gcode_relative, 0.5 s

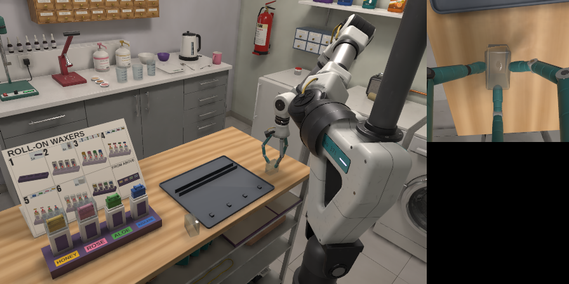R -59 -613 51, 0 0 -100, 1 -100 0, 36, tips 0 -25 199, 21 12 199, -20 12 199. Base. Camera 395 517 811, -13 -86 -49, -99 11 6

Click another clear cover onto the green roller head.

G91 G1 X0.6 Y-0.1 Z3.7 A0.0 B0.0 C0.0 S20.0
M100 (thumb) 0.0 1.4 -0.7
M100 (index) -1.3 -0.5 -1.2
M100 (middle) 1.4 -0.6 -0.6
